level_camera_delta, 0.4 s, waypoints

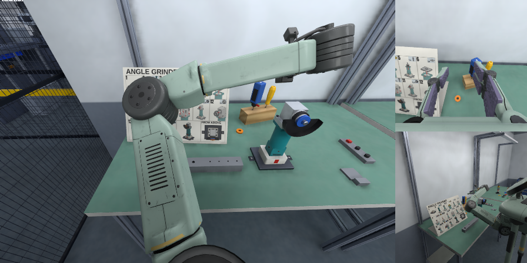R 238 154 531, -3 41 91, 100 -2 5, 54. Base. Head 9 39. Camera 481, 0 63 78, 100 0 0

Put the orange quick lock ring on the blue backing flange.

R501499499500500500500 B521511500
